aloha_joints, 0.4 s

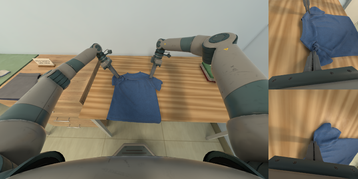R joints 95 18 -121 56 -50 75 -62, 711 -148 25, -25 21 -95, -97 0 26, 3. L joints 69 26 -65 58 100 -89 -59, 711 144 25, -21 -53 -82, -97 0 25, 3. Torso joints 655. Base. Head 0 52. Camera 133 0 574, 62 0 -79, 0 -100 0
[1.202, 0.461, -1.127, 1.005, 1.752, -1.557, -1.025, 0.02, 1.650, 0.316, -2.116, 0.974, -0.871, 1.310, -1.087, 0.02, 0.655, 0.000, 0.000, 0.000, -0.001, 0.901]

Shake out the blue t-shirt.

[1.202, 0.468, -1.121, 0.969, 1.750, -1.573, -1.063, 0.00, 1.639, 0.327, -2.115, 0.953, -0.876, 1.322, -1.113, 0.00, 0.655, 0.000, 0.000, 0.000, -0.001, 0.901]
